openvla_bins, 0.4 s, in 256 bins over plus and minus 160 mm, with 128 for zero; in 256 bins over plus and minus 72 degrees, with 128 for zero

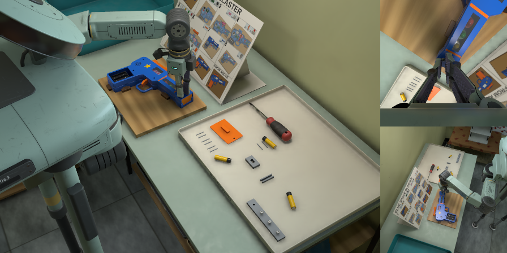R -28 -115 1426, 3 71 71, 36 -67 65, 8. Base. Camera 1004, -3 -71 -71

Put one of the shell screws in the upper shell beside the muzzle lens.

125 131 127 130 180 181 1 128 128 128
